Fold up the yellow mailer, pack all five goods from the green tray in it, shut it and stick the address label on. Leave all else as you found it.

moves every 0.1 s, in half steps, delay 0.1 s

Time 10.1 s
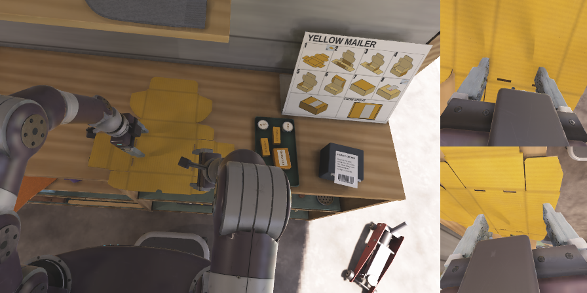C568 R493694306463586534493534406094e514580263 L453703332534594500494502400081e426591294

R449544458529500501500e468550475 L567524476497502488500
R478522478e483522503 L535520488e515512505
L508516498
L502512499499500498500
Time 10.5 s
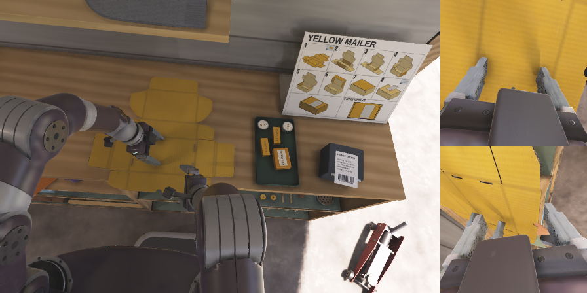C568 R485702299463580547493548413094e508588255 L464708328540592497493500400080e431595295

L500510496
L500512496
L500514496
hold
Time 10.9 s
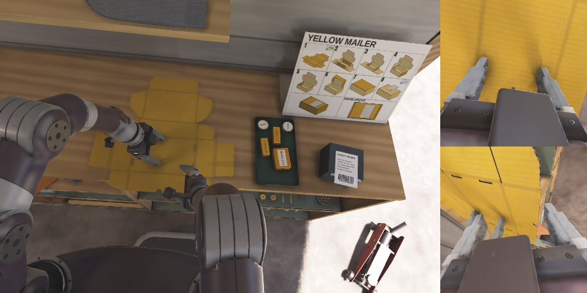C568 R485702299462580547493548413094e508588256 L464709328541591497493500400080e431597296

hold
hold
hold
R498498501
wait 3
R491524505e492520529
R485548514e485540549 Le503510505
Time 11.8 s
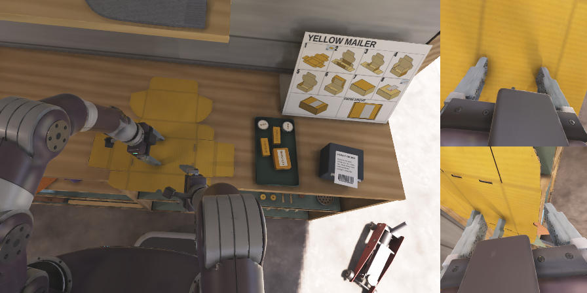C568 R484704300462580547493548413094e507590258 L464709328541591497493500400080e431597296

R480554524
R477544528
R485510521499502498500
R496474512497502499494
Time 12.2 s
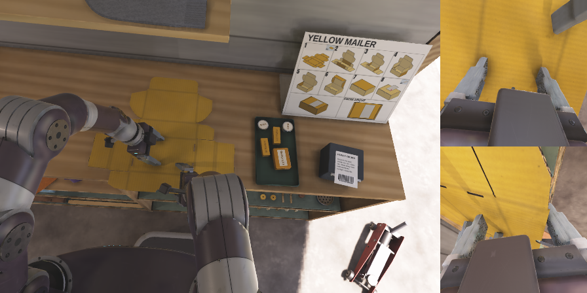C568 R480713305462580547494548412094e504598265 L464709328541591497493500400080e431596296

R499458510491500501500 L500514496500500500500
R498456515485500502479
R497466518476500503500
R498478520469500503475
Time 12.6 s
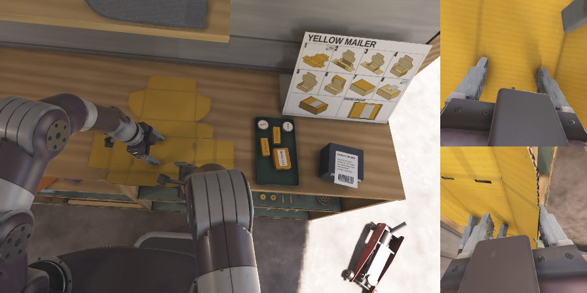C568 R480704306462584539493539408071e504590265 L464709328541591497493500400079e431597296

R499488514466500502500
R501498513466500502474
R500508512469500503500
R502522511472502500492
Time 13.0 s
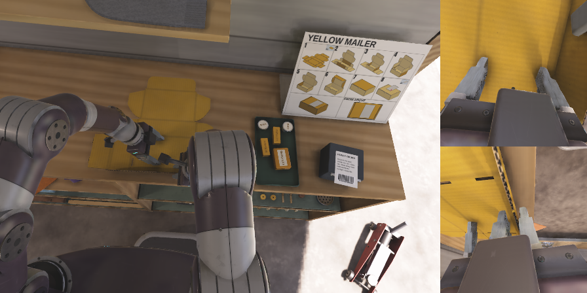C568 R480702308460590516493514401021e505584277 L464709328541591498493500400079e431596296

R500526500479502501500
R501528490487500501500
R500518493493500500500
hold
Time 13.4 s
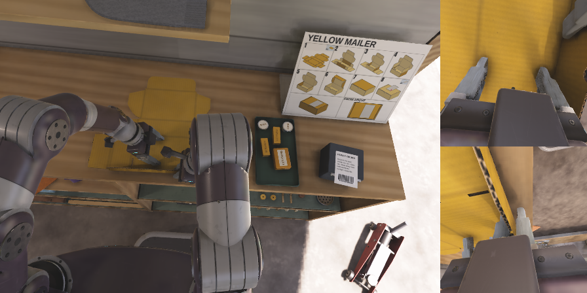C568 R480708308459591503493500400013e505588286 L464709328541591497493500400079e431596296

hold
R499500498500500500493
R499500498500500500493
hold
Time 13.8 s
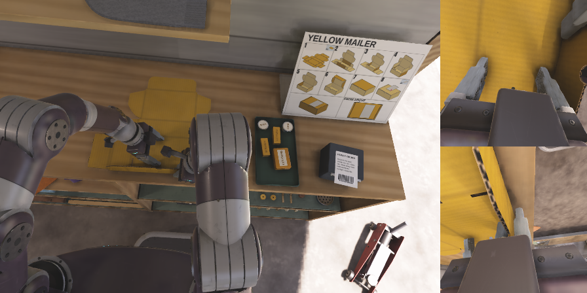C568 R480708308459591504493501400008e505589287 L464709328541591497493500400080e431596296

hold
hold
hold
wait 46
L496470509496492498503
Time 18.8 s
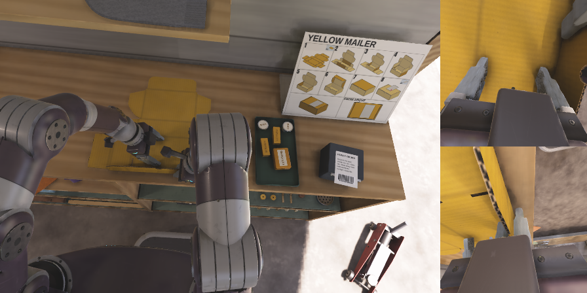C568 R480708308459591504493501400007e505589286 L464709328541591497493500400080e431596296

L488428526494480494494
L474422546488462488500
R500500493 L464444557481446481489
R500492496499502505500 L459456567478438478500
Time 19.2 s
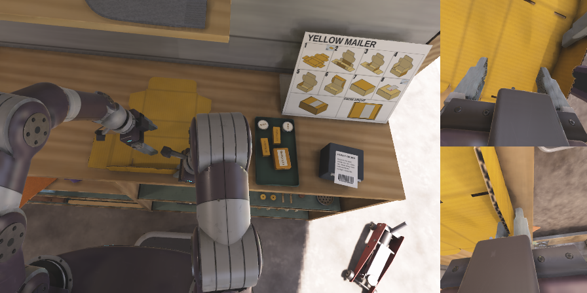C568 R480708308459591504493501400007e505588286 L459695337549587501520490402080e424590295

R502484499499500510500 L458464565479438480484
R503476498499500514500 L460466566479438480500
R504472495501500518500 L462464568480438479495
R505472497500500519500 L460464566480438479500
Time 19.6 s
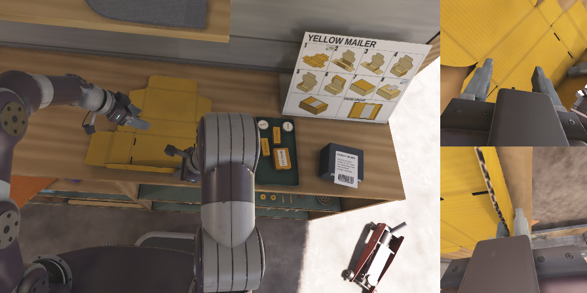C568 R481703308451587504493501400007e510586285 L451687353559580512558469425059e416591297

R506472499500500519500 L459466564479438480500
R505476497500500516500 L457474564479438480500
R505482497498500513500 L453482566480436479497
R502490496 L449492566480436479500
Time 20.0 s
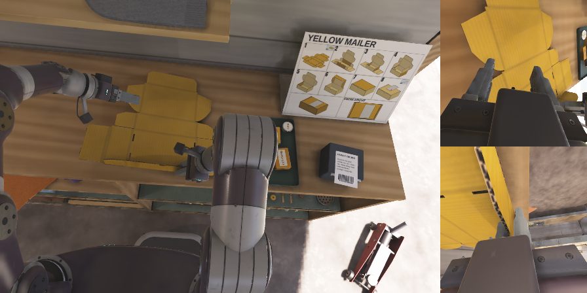C568 R482698307442581505493501400007e514585284 L443682366561575526578451461056e411592299

R501496497499502503500 L450500561481442481500
L469502538488464488500
hold
hold
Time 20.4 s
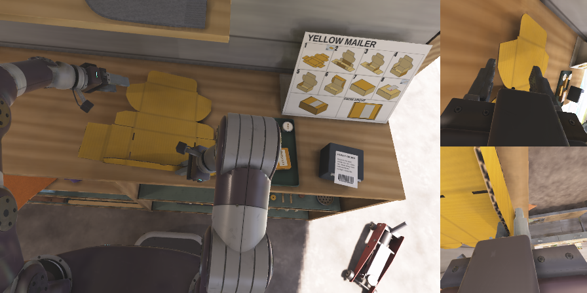C568 R482697308441580505492500400007e515585283 L434682377558572537579439494056e406596301

L502498496503500501500
hold
hold
hold
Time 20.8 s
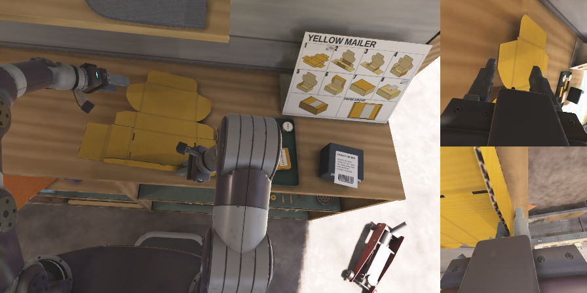C568 R482697307441580505492500400007e515585284 L434682377558572538579439494056e406596301

hold
R501500497
L502498496
hold
L501498497
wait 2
L511532507497498499500
L522564517496496498500
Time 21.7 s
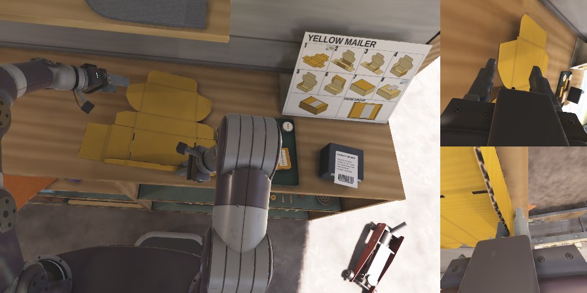C568 R482697307441580505492500400007e515585284 L435683377558572538579439494056e407599302

L531568524499496498500
L532556523499496498472
L529526513
L521498504500498500460
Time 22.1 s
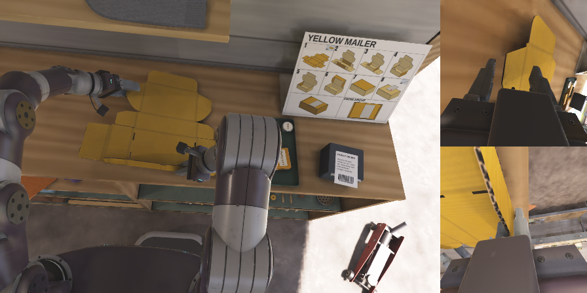C568 R482698308441580505492500400007e515585284 L441696381558572537578438497052e410609307

R500498496 L519486496501500502479
L516486495501500502494
L509490499500500500500
hold
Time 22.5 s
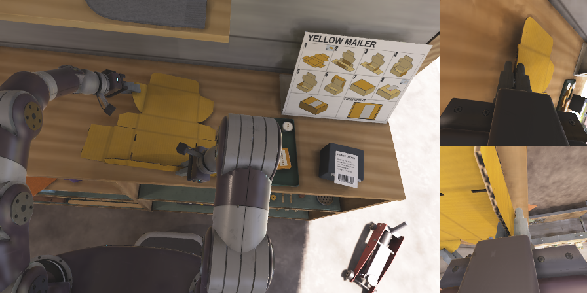C568 R482698307441580505491500400007e515585283 L445694381558572538579438498007e412608307

hold
hold
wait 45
R499500498 L502496496503502501500
R496510498499498494500 L505486492511514507500
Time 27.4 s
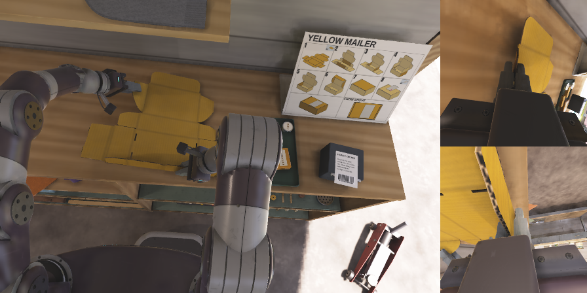C568 R482698307440580505491500400007e515585283 L445694382558572538579438498007e412608307

R492522498499498487500 L508474486520526514500
R492530498500498481500 L504472476521528515500
R493532500499498479500 L498474466520524514500
R495532499498498478500 L496470455516522511500
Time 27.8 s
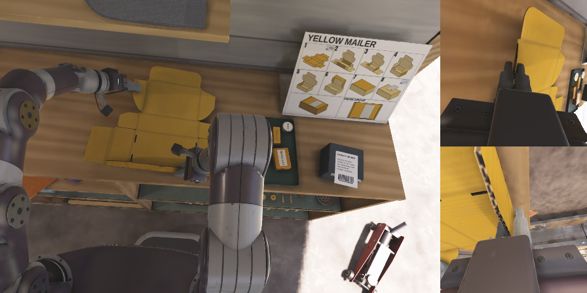C568 R481702307448585505491500400007e511586285 L446690379558572538581446478007e413603304

R495528499499498479500 L495464445513524511500
R497516499 L494452431515530514500
L496444420518536515500
R501502497501498497500 L497454413522542517495
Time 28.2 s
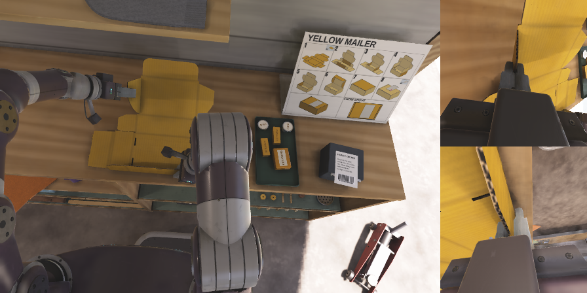C568 R480708308459591504492500400007e506588286 L444682368558572537580458456005e412591297

R501502497505498497500 L495470410526548519500
R501502497513498499500 L493486408531554521500
R498504497521498499500 L489496408536560525506
R497504495524498497500 L488506414538564528500
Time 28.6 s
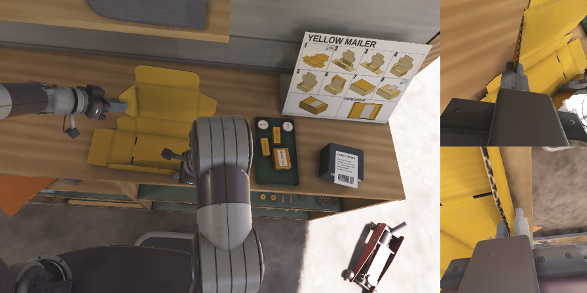C568 R481707307459591508491505401008e506588284 L441674350560572535564482426003e410580284

R497502495528498497500e493508462 L489514425535562528505e497492483
R499502494531498497500 L495516438530552522497
R500502496531498497500 L497518445524540516497
R499502494527496498500 L501522448519530512495
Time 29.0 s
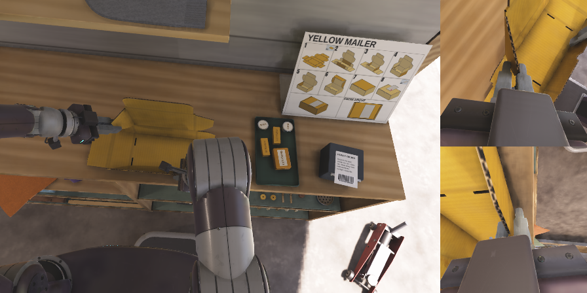C568 R481708307461587530491529405008e505590272 L438676333561573530526518405009e408577276

R498502497524496497500 L506524452515524510500
R497504499515498498500 L509526457510522508500
R498504501508498498500 L510524463506518506500
R497504502501498497500 L514512480499510503514
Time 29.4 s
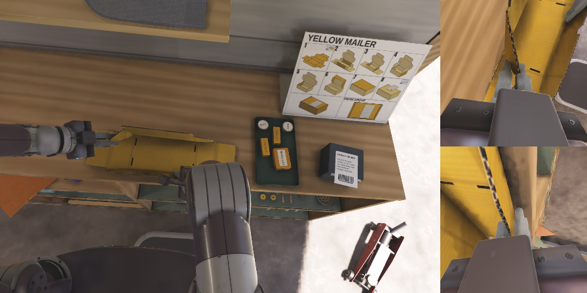C568 R481707306462582542492543410008e505592268 L436680325561573532512531406010e407578274

R498504504496498498500 L515496498491504501500
R498504504490498499500 L511482526482492494500
R498500501482498501500 L503472552475478489492e504496521
R497500502473498502500 L504470565466462483500
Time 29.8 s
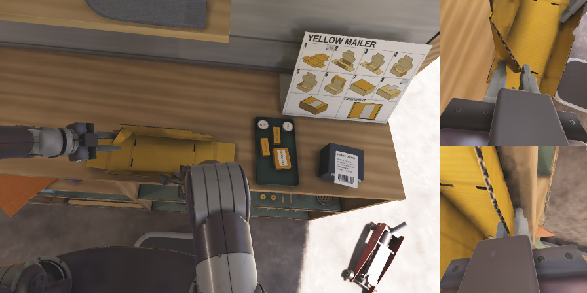C568 R481708306463584540492540409007e504592269 L438680326561573530514527405025e408579273

R498500501466498502500 L510474571459446478506
R501500502462498502500 L516482588451434473500
R502500503462500502500 L513486599449428470510
R501502502469500503500 L489476582457436472500
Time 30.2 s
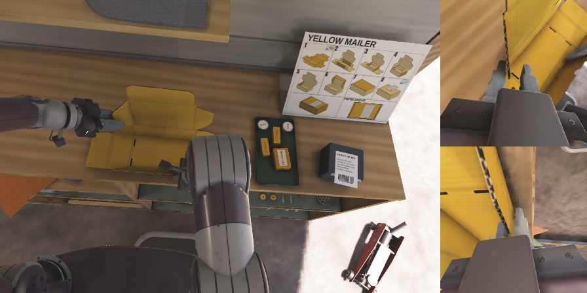C568 R480708307460590519492518402007e505588280 L440675343560574530551494414026e410579281

R502502499478500502500 L456468555467448476494
R501502495488500500500 L444500534476462480500
L447544528480474479486
L454566528481480481500
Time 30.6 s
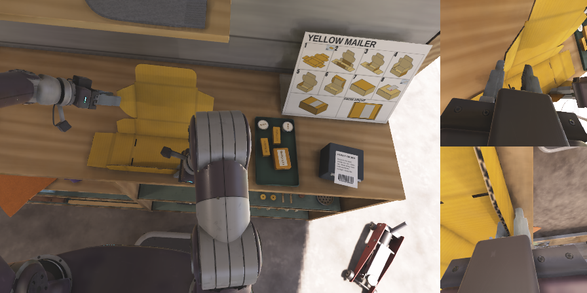C568 R481708308460592504492501400007e505588287 L434672357561572533575462446031e406582288

L457570526482482483490
L463576520486480485500
L471582513486478488488
L484586505486478488500
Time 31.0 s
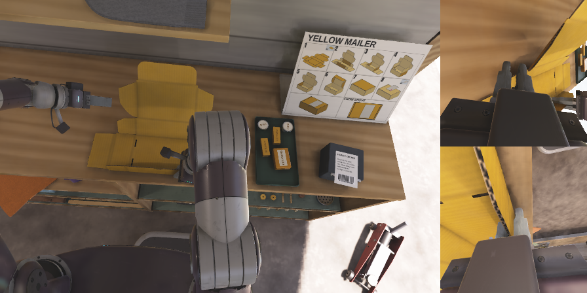C568 R480708308461592504492501400007e505588287 L424688363566568532575445464012e398598297

L496582500487480487500
L501550497493486492500
hold
hold
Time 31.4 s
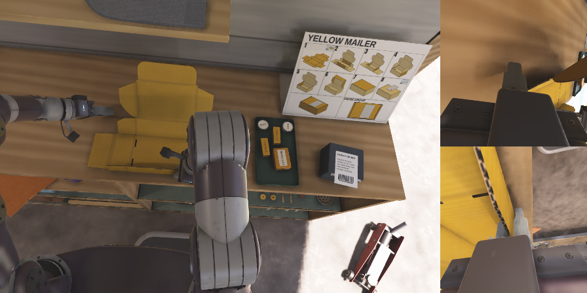C568 R480708308461592504492501400007e505588287 L422704364567566535574435480000e395611302

hold
R501500497501500502500 L537506492500502496500
R502500496504500502500 L569512482500504493500
R502500496504500502500 L568510470500504493500
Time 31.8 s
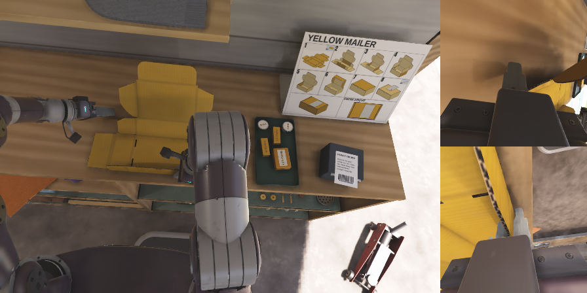C568 R480708308461592504492501400007e505588287 L425704363568565534573435480000e396612302

R502500496505500501500 L554504458499504494500
R501500497505500501500 L537500445
R496498500505498501500 L529502429496504498500
L531502428495502503500
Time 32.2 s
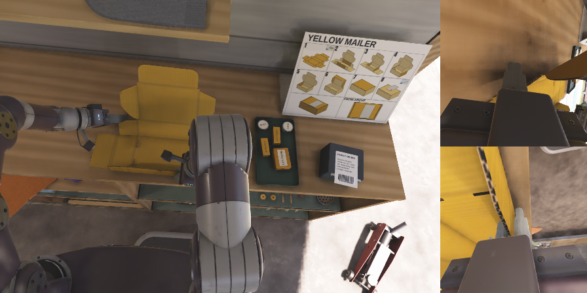C568 R481708307461592508492505400008e505588285 L435704355571562533570432479000e401609300

L539500437494502509500
L542488458496500516500
L547490465495498519500
L550498479494498525500
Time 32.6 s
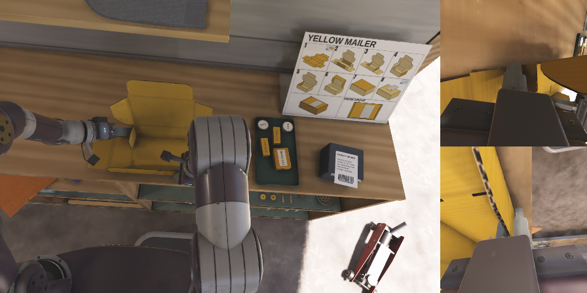C568 R481708307460591508493506400007e505588285 L442703343567568531574436481000e406601296

L551510492492500526500
L547518500492502521500
R494500509504498500495 L536522502491504517500
R497500502502496499495 L517510509
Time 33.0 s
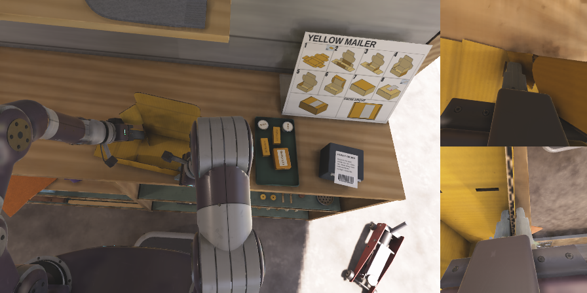C568 R481708307460591509491506401010e505588285 L451705341553580530585449485000e418597294

R498500497 L499498498498502501500
L464486475491504494500
L432476453487506489500
L415482441480506494500
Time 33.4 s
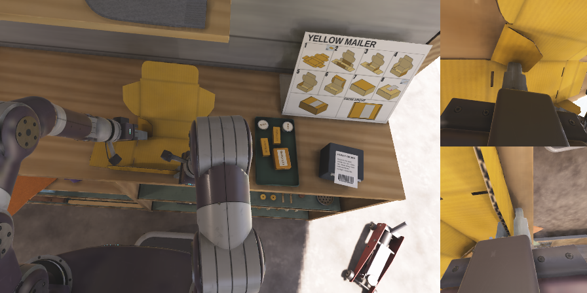C568 R481708308460591509492507401007e505588285 L450705340552582525586450486000e418596294

L414490435478506502500
L416496431478506506500
L420498427478506506500
L432502419481506507500
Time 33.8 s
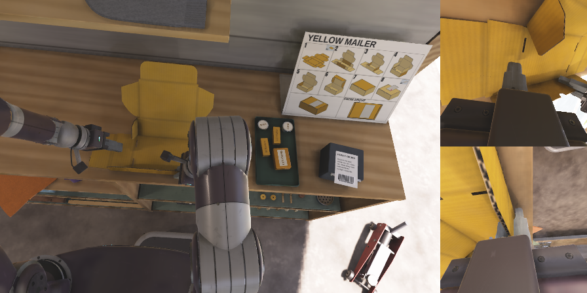C568 R481708307460591509492507401007e505588285 L429702325553585509585448490000e402590291

L447506413484506508500e467484487
Re498500504 L477508409486504511500e488482488
R501500497 L513510413491502512500
L555510441496502512500
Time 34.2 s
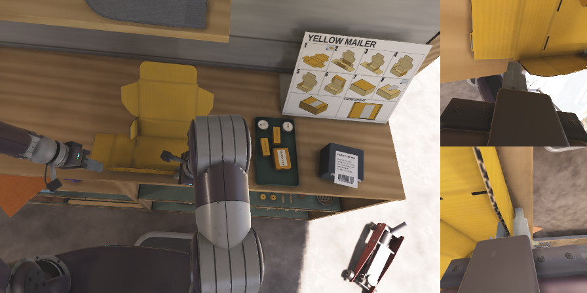C568 R480708307460591509492507401007e505588285 L421704307547588498588453493000e399586288

R502500496500500500500 L583506478496502509500
R503500498 L565504519
L533502550500500500500
L515500563501500497500
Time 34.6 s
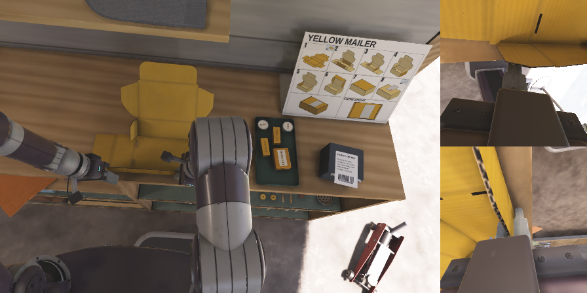C568 R481708307460591509493507401007e505588285 L434705305542591496590458493000e411587290

L514498566501500495500
L528498558501500495500
L542498547501498495500
L553498522501498495500
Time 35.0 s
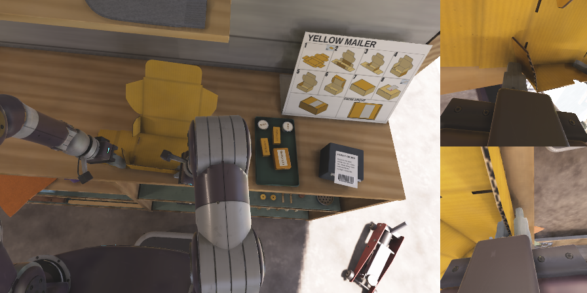C568 R481708308460591510491507401008e505588285 L438706317545589496589455493000e413589294

L556498499
L551496483
L541494475
R498500497 L521496480
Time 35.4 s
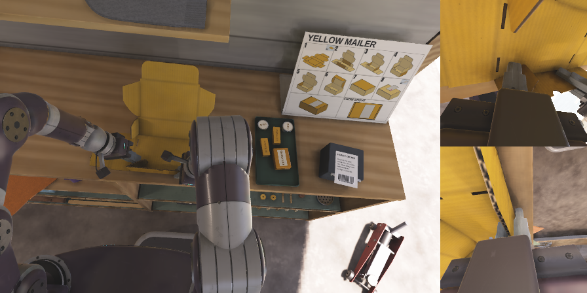C568 R481708307460591510492507401007e505588285 L450705318546589496588454493000e421590293

L505492492503506498500
L498462504514532501500
L494432506527560502514
L494434501534572503508
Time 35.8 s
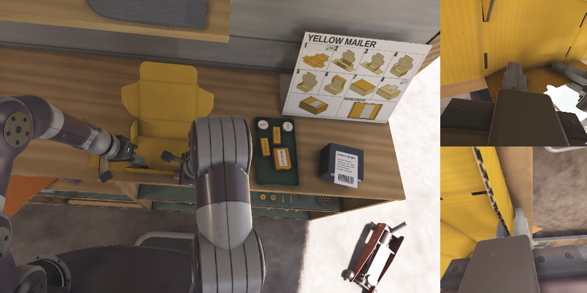C568 R481708307460591509492507401007e505588285 L452702317546589496587454482000e422587291

L497452495534576503511
L498470489534576503500
L500484484534574503523
L499492479534574503500
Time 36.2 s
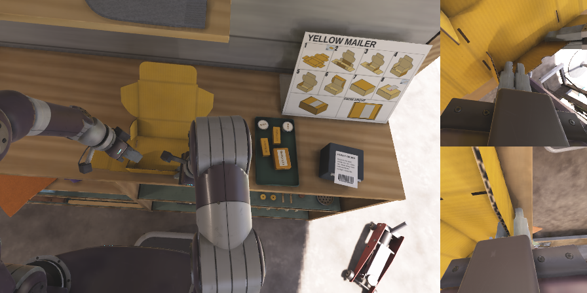C568 R481708307460591509492507401007e505588285 L451691316542590495561467428006e422579284

L499494479534576503529
L499492479534574503500
L499492479532568502500
L501496486520542502500
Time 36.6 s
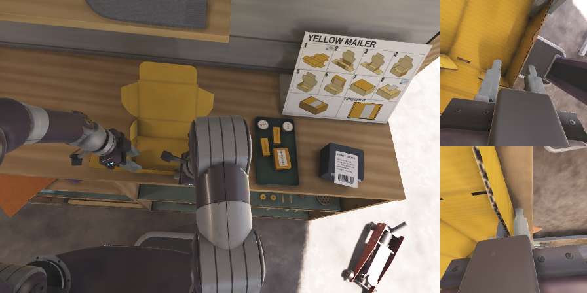C568 R481708307460591509492507401007e505588285 L451689312539592496511492401040e422577279

hold
hold
hold
Re500502500 L506524494506500499496e506512513
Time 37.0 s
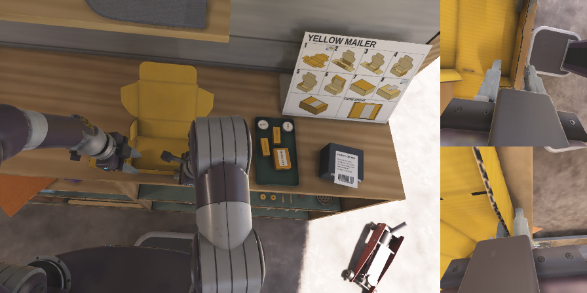C568 R481708307460591509492507401007e505588285 L451689310538593497492500400040e423576277

L512550493512498500489
L511560495
L509556499504498500493
L507554500
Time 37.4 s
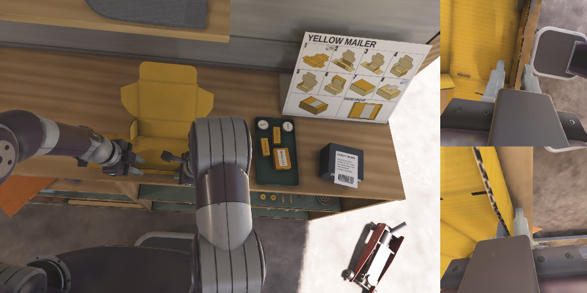C568 R481708307460591509492507401007e505588285 L453698310538593502493505400029e425582280

L507550500
L504530500
L502508499
hold
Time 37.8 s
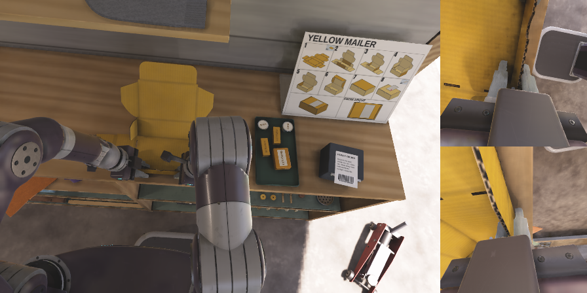C568 R481708307460591509492507401007e505588285 L454708310538592503493506400022e426591283

L501498497500500500492
hold
hold
hold
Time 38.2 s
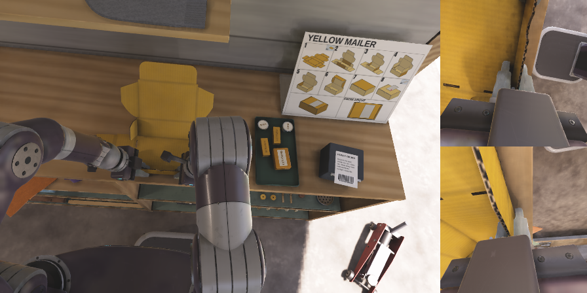C568 R481708307460591509492507401007e505588285 L454708310538592503493506400014e426591283

L500498500501500502486
hold
hold
hold
L500498500500498500500
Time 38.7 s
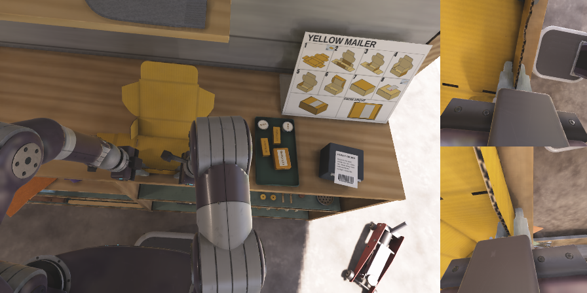C568 R481708308460591509492507401007e505588285 L454708310538593503492506400007e426591283

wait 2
R499496498500498500517
R506492499498498501535
R540488504493500500500
R579486511488500500508
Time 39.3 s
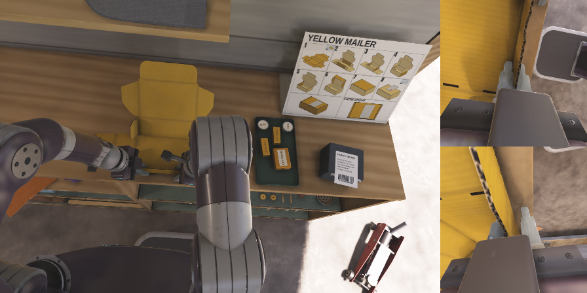C568 R481707307460591508492506400040e506588285 L454708310538592503493507400007e426590282

R597490506491500501500 L502500499500500500500
R593492507
R565494522
R531498540499500498500 L498500497500500500500
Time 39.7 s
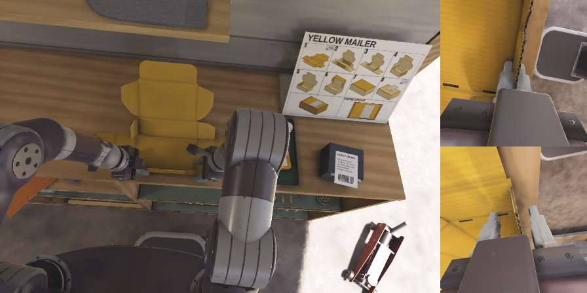C568 R500705309459591504492500400048e520586286 L455708310538592504493507400007e426591282

R498498548
R472498547501500497505
R452498536
R441500522501502502497
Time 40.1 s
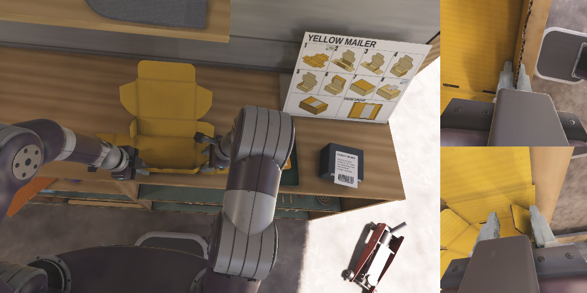C568 R502705319460591503493500400053e520589289 L454708311538592505494507400007e426591282

R441498507501502502500
R445498494
R449498482
R459498475
